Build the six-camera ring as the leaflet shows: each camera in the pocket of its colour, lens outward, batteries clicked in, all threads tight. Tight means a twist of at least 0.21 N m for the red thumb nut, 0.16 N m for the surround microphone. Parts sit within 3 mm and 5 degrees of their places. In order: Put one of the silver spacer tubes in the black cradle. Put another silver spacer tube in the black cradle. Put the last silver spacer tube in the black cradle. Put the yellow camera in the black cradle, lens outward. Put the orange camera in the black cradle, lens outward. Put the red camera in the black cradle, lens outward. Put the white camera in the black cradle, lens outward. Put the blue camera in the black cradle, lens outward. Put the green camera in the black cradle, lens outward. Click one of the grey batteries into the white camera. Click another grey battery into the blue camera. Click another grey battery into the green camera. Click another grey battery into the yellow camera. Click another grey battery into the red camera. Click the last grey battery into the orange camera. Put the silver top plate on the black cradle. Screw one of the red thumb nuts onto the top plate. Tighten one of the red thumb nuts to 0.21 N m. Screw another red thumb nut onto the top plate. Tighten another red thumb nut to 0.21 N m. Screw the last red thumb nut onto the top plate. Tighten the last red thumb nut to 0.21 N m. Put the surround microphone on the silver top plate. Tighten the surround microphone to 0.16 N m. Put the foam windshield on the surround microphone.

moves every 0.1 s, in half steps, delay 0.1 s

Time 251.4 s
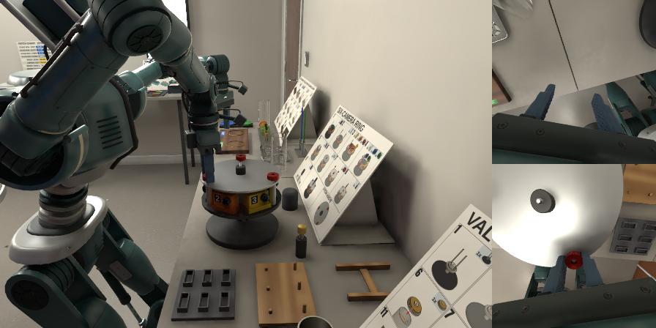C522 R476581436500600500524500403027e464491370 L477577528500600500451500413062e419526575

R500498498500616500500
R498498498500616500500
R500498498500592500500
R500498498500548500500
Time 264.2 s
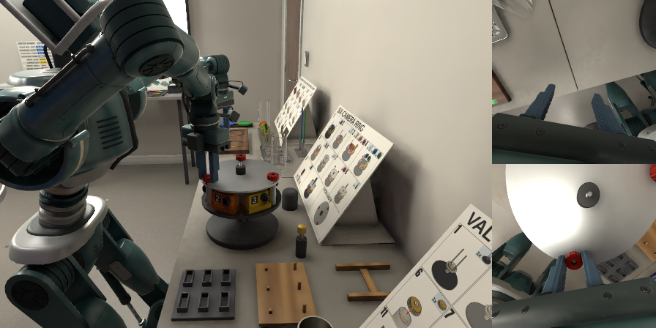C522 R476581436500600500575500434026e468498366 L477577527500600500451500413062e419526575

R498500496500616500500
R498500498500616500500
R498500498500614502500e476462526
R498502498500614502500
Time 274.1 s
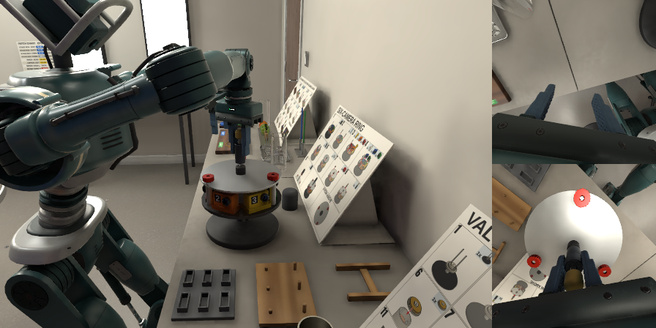C522 R495569448500600500420500560025e477514375 L477577527500600500451500413062e419526575

R502508498
R500510498
R500510498
hold
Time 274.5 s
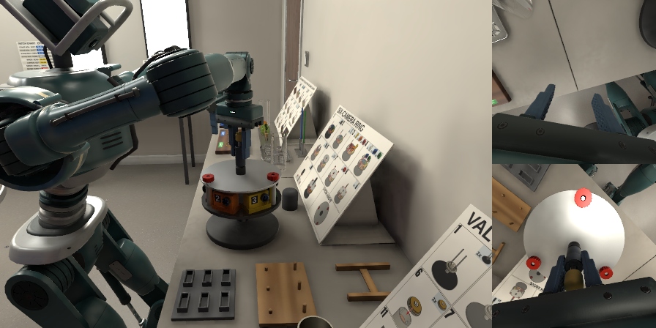C522 R495571447500600500420500560025e478515374 L477577527500600500451500413062e419526575

hold
R502504500
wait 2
R502504498500548500500e496486500
R502504498500594500500
R502504500500616500500
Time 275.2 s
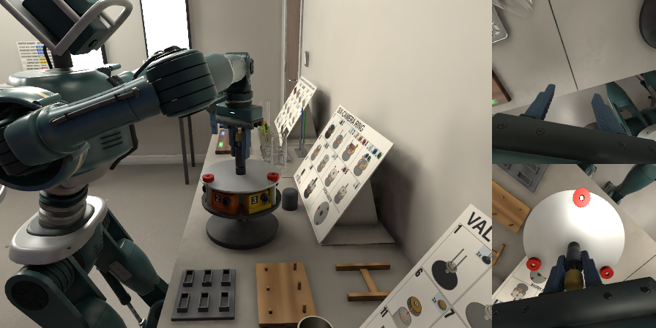C522 R495571447500600500427500568025e477514374 L477577527500600500451500413062e419526575

R502504500500618500500e492478504
R502504500500618500500
R500504500500616500500
R502504500500618500500e488474506
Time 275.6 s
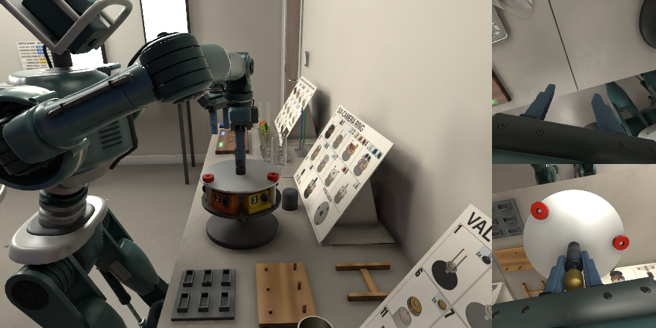C522 R495571447500600500501500600025e476509375 L477577527500600500451500413062e419526575

R502504500500618500500
R502504500500618500500
R502506500500618500500e488472510
R500504500500618500500
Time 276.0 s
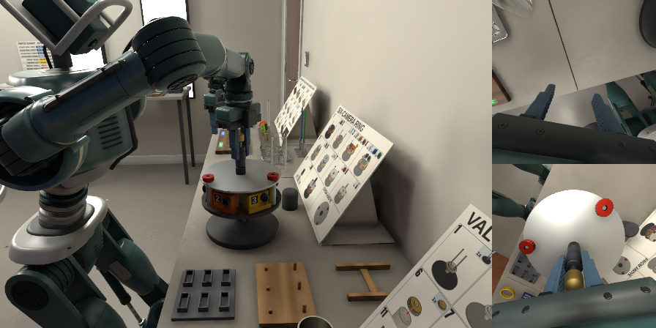C522 R495571447500600500575500566025e473504377 L477577527500600500451500413062e419526575

R500504500500618500500
R502504500500618500500e482470516
R502506500500616500500
R502506500500618500500
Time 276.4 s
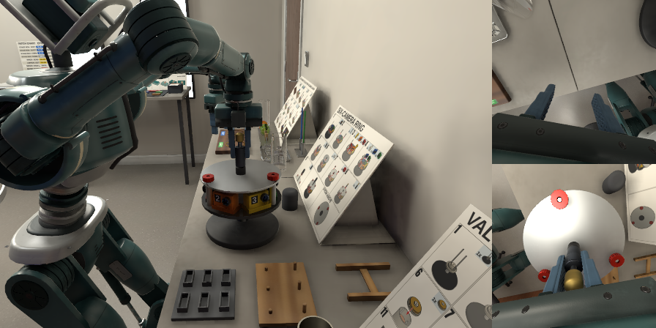C522 R495571447500600500599500489025e470498379 L477577527500600500451500413062e419526575

R502504500500618500500
R502504500500618500500e478466524
R504504500500616500500
R504504500500616500500
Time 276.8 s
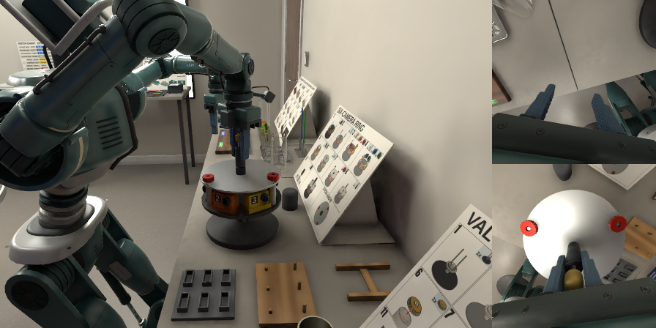C522 R495571447500600500558500419025e466492383 L477577527500600500451500413062e419526575

R504506500500618500500
R504504500500618500500e469470536
R504504500500616500500e478480528
R504504500500618500500e490492514
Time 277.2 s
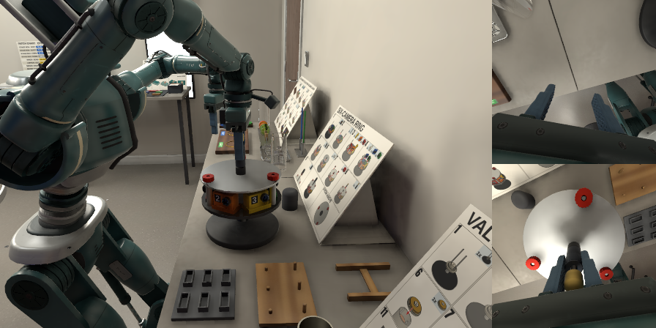C522 R495571447500600500479500402025e461485388 L477577527500600500451500413062e419526575

R504504500500610500500e500498506
R504504500500572500500
Re504502500
R504504500500506500500
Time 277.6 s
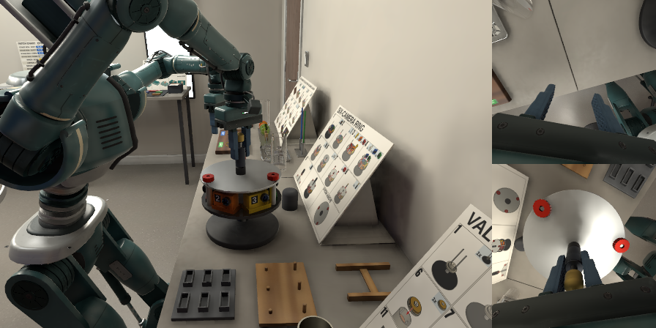C522 R495571447500600500420500440025e459484390 L477577527500600500451500413062e419526575

hold
hold
R504504500500500500514
R504504500500500500509
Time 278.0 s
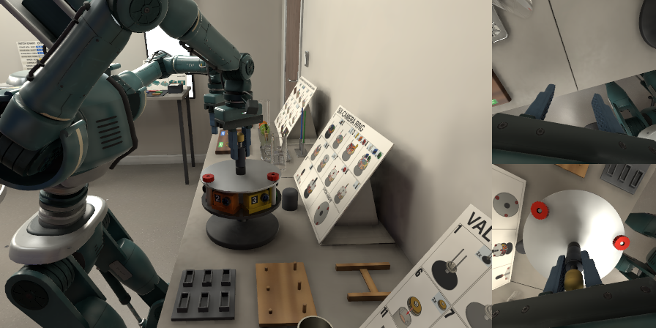C522 R495571447500600500419500442025e459484390 L477577527500600500451500413062e419526575

hold
hold
R498500500500492500500
R498500500500452500500
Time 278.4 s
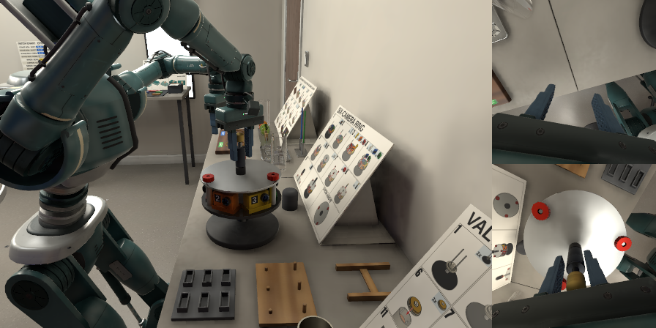C522 R496572447500600500419500442034e460484390 L477577527500600500451500413062e419526575

R500500500500410500500
R500500500500390500500
R500500500500384500500
R498500498500382500500
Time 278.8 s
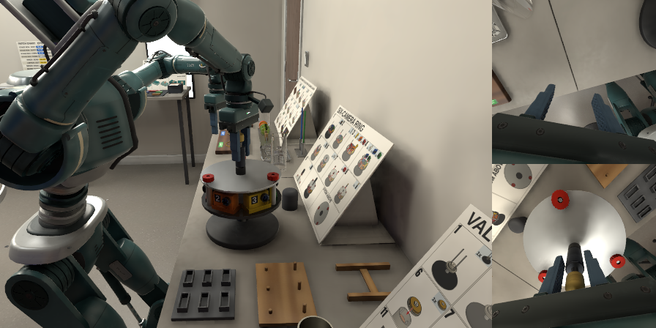C522 R496572447500600500459500409034e463488386 L477577527500600500451500413062e419526575

R500500498500384500500
R500500500500386500500e518528480
R500500500500386500500
R500500500500384500500
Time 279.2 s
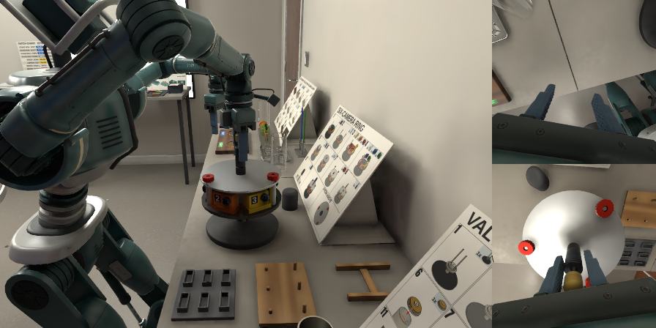C522 R496572447500600500540500408034e468495381 L477577527500600500451500413062e419526575

R500500500500384500500
R500500500500384500500e514526488
R500500500500384500500
R500502500500384500500
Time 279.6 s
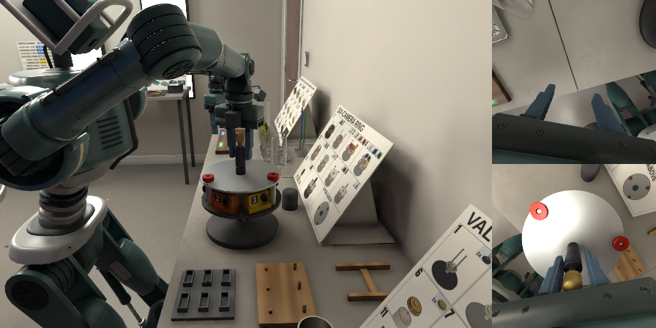C522 R496571447500600500595500468034e472501377 L477577527500600500451500413062e419526575

R502502500500384500500
R502500500500384500500e510524492
R500498500500384500500
R498500500500384500500
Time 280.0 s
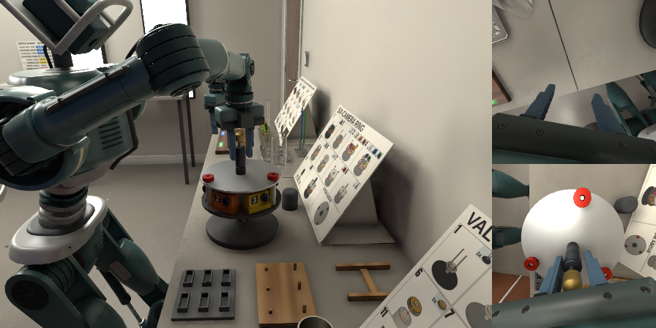C522 R496572447500600500587500550034e475507376 L477577527500600500451500413062e419526575

R498502500500384500500
R500500502500384500500e508520498
R500498502500384500500
R500500500500384500500
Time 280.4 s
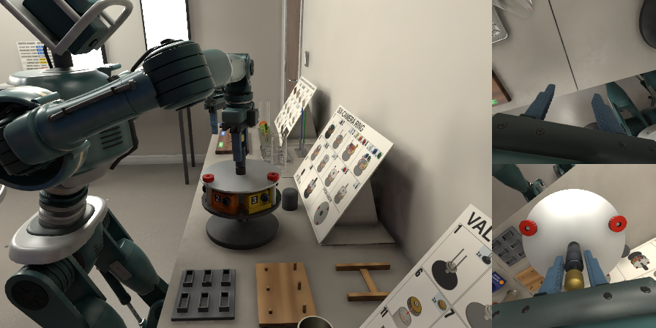C522 R496571447500600500521499598034e477512374 L477577527500600500451500413062e419526575

R500500498498384500500
R500500500498384500500e504514500
R500500502500392500500
R500500502500430500500
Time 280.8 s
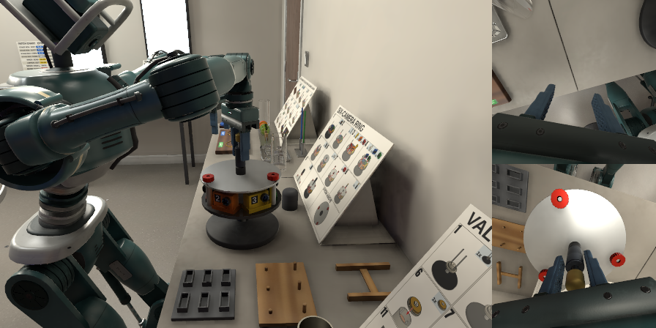C522 R496571447500600500442500582034e478516374 L477577527500600500451500413062e419526575

R500500500500472500500
R500500500
R500500500500500500481
hold
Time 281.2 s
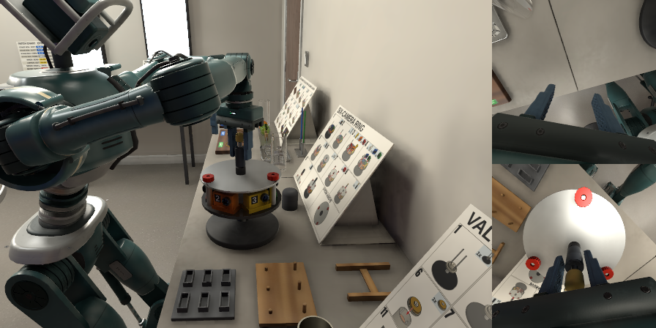C522 R496571447500600500420500560034e479518374 L477577527500600500451500413062e419526575

hold
hold
R502500498500508500500
R500500498500548500500
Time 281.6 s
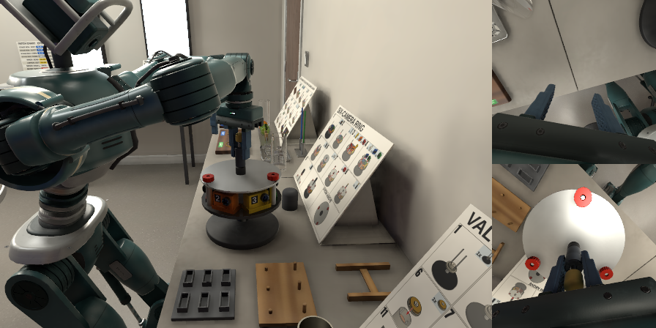C522 R495571447500600500420500560025e479518374 L477577527500600500451500413062e419526575

R500500498500590500500
R500500498500612500500e494478502
R500500498500616500500
R500500498500616500500
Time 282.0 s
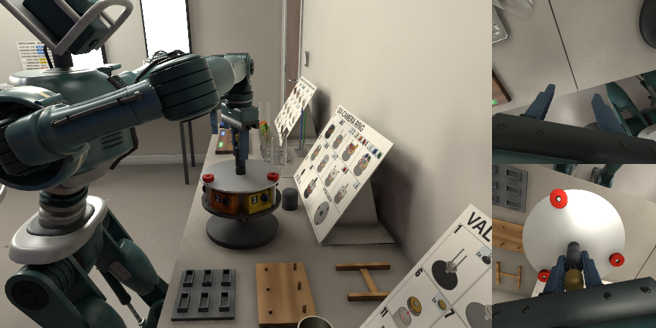C522 R496571447500600500460500592025e478515374 L477577527500600500451500413062e419526575

R500502498500616500500e492476504
R500502500500618500500
R500502500500616500500
R500502500500616500500
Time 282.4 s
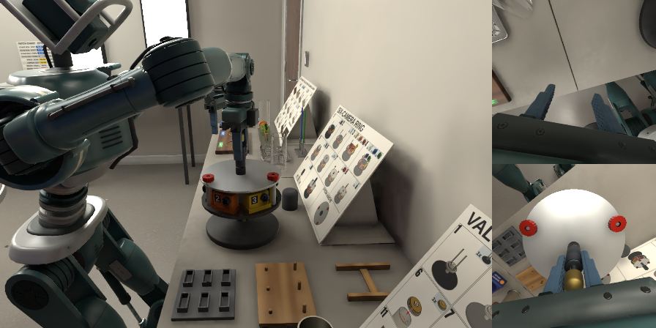C522 R496571447500600500542500591025e476511375 L477577527500600500451500413062e419526575

R500502500500616500500e488472508
R500502500500616500500
R502502502500616500500
R502502502500616500500
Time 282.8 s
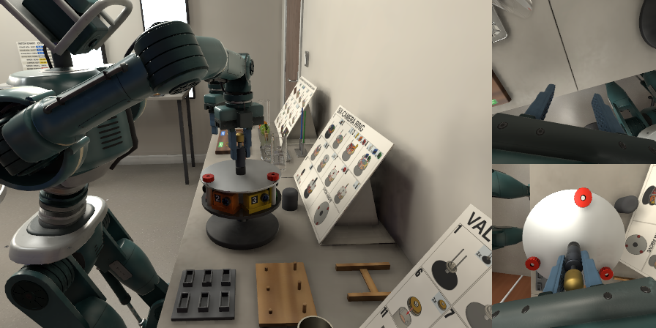C522 R495571447500600500595500530025e474505376 L477577527500600500451500413062e419526575

R502502502500616500500e486470512
R502502502500616500500
R502502502500618500500
R502502502500616500500
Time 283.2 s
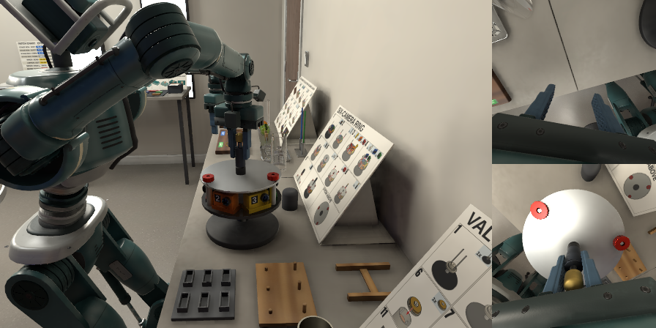C522 R495571447500600500586500449025e471500378 L477577527500600500451500413062e419526575

R502502502500616500500e480468520
R504502502500616500500
R504502502500616500500
R504502502500616500500
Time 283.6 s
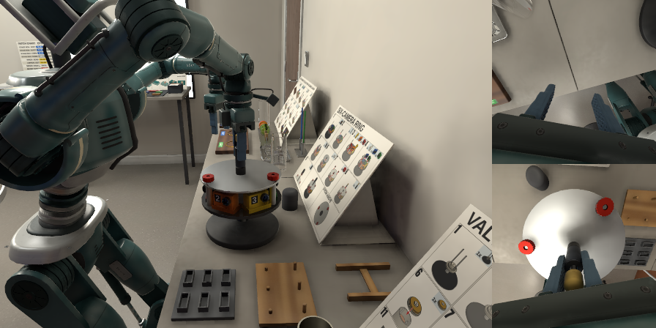C522 R495571447500600500520500402025e467493382 L477577527500600500451500413062e419526575

R504502500500608500500
R504500500500570500500e482478520
R504500500500528500500
hold
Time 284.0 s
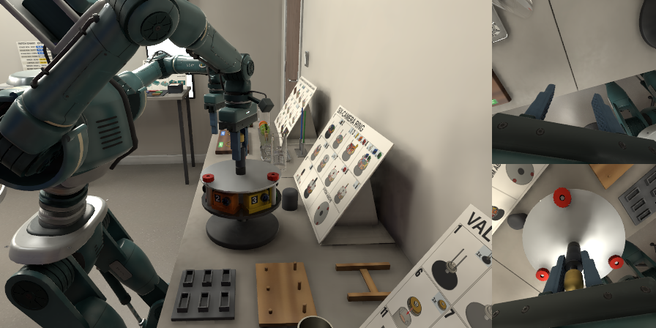C522 R495571447500600500451500413025e463488386 L477577527500600500451500413062e419526575

hold
R504500500500498500514
R504500500500498500509
hold
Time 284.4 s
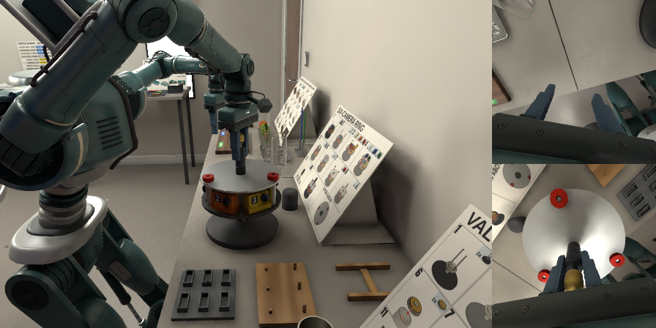C522 R495571447500600500449500414026e463488386 L477577527500600500451500413062e419526575

hold
R500500500500492500500
R500500500500454500500
R500500500500410500500
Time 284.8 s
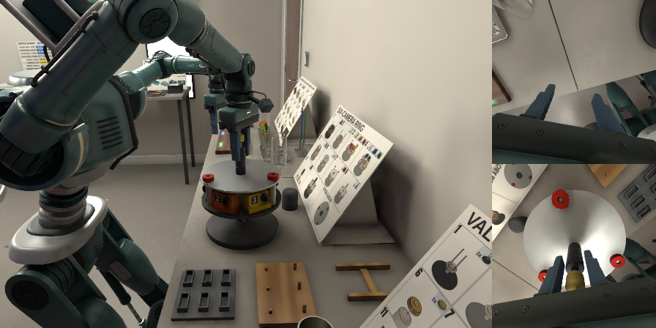C522 R496571447500600500451500413034e463488386 L477577527500600500451500413062e419526575

R500500500500388500500
R500502500500384500500
R500502500500386500500
R500502500500384500500e518528482
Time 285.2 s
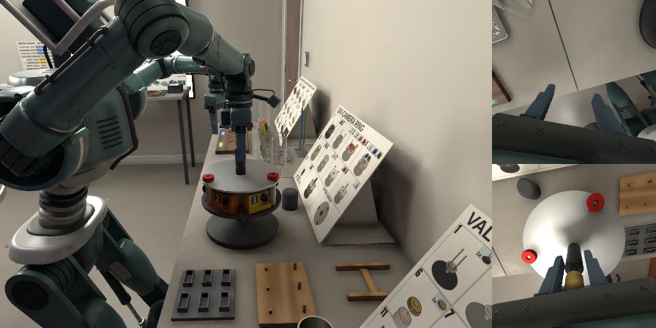C522 R496571447500600500520500402034e468494382 L477577527500600500451500413062e419526575

R500500500500384500500
R500500500500384500500
R500500500500384500500
R500500500500382500500e512526488
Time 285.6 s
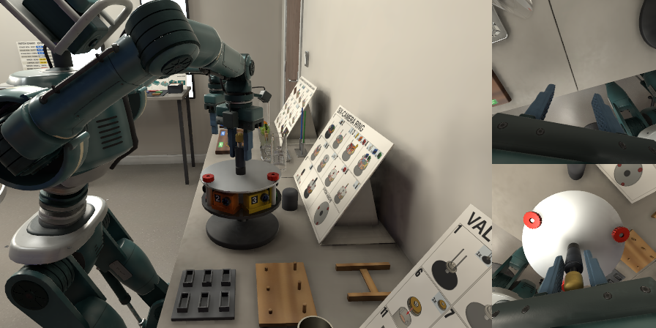C522 R496572448500600500586500449034e472500378 L477577527500600500451500413062e419526575

R500500500500382500500
R500500502500384500500
R500500500500384500500
R500502500500384500500e510524494
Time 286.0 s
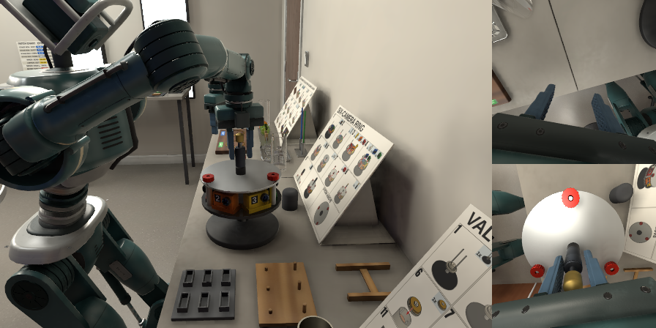C522 R496571448500600500595500530034e475506376 L477577527500600500451500413062e419526575

R500502500500384500500
R500500500500384500500
R502500500500386500500e508520498
R502500500500386500500
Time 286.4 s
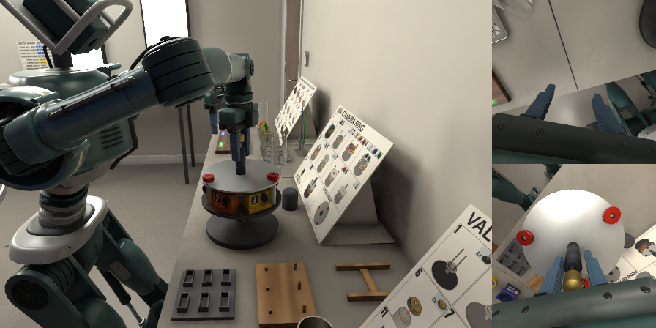C522 R496572448501600500541499591034e477512375 L477577527500600500451500413062e419526575

R500498500500384500500
R498500500498382500500
R498500500500384500500e504514500
R498502500500392500500
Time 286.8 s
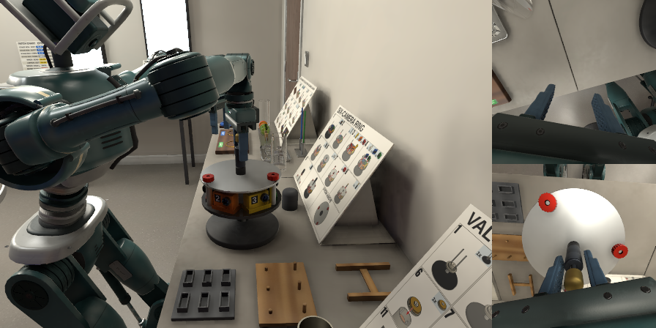C522 R496571447500600500460500592034e478516374 L477577527500600500451500413062e419526575

R500500500500430500500
hold
hold
R500500500500500500481
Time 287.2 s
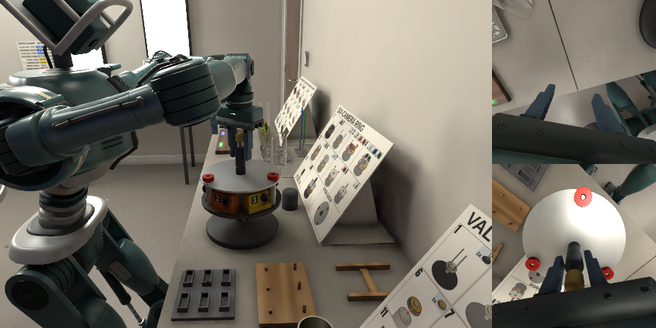C522 R496572447500600500420500560034e479518374 L477577527500600500451500413062e419526575

hold
hold
hold
R500500498500508500500
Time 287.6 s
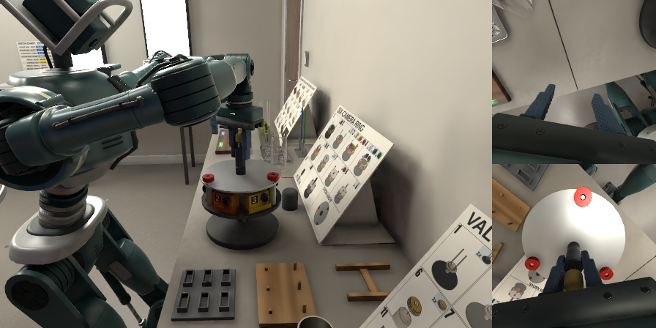C522 R495572448500600500420500560025e479518374 L477577527500600500451500413062e419526575

R500500500500546500500
R500500500500590500500
R500500500500612500500
R500500500500616500500e492474504
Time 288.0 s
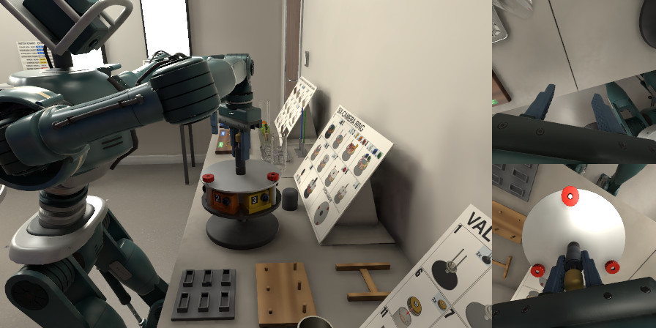C522 R496572448500600500443500582025e478517374 L477577527500600500451500413062e419526575

R498500500500616500500
R498500502500616500500
R498500502500616500500
R498500500500616500500e492476504
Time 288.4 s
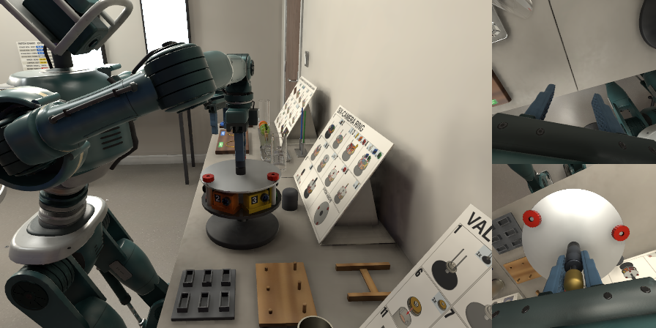C522 R496572447500600500522500598025e477512375 L477577527500600500451500413062e419526575

R498500502500616500500
R498500502500616500500
R498500502500616500500e488472508
R500500502500616500500
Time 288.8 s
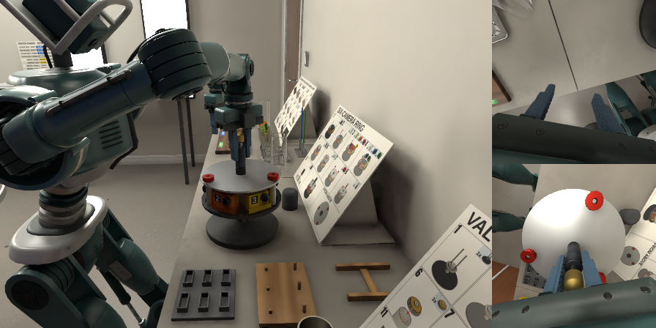C522 R496572447500600500587500549025e475508375 L477577527500600500451500413062e419526575

R500498502500616500500
R500498502500616500500
R502498502500616500500e484468514
R502498502500618500500
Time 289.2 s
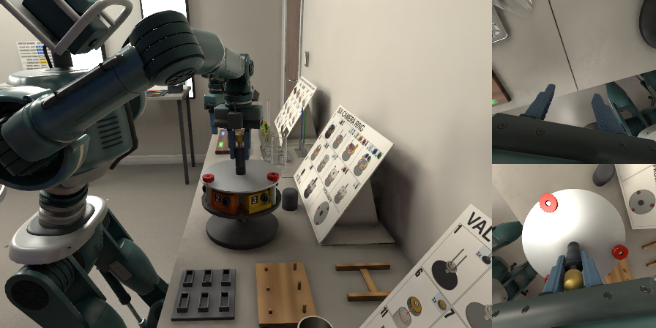C522 R495572447500600500595500469025e473502377 L477577527500600500451500413062e419526575

R504498502500616500500
R504498500500616500500
R504500500500616500500e478466520
R504500500500618500500
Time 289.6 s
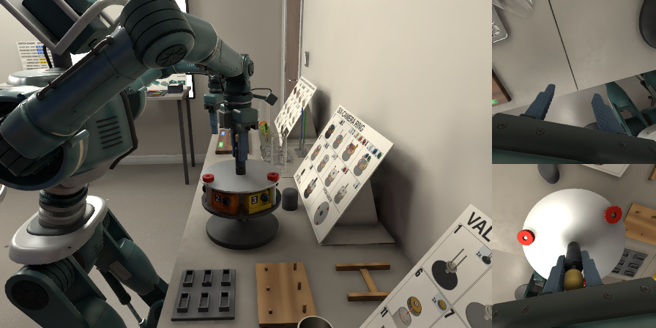C522 R495572447500600500540500408025e469496380 L477577527500600500451500413062e419526575

R504500500500618500500
R504500498500610500500
R504500498500568500500
R504500498500526500500
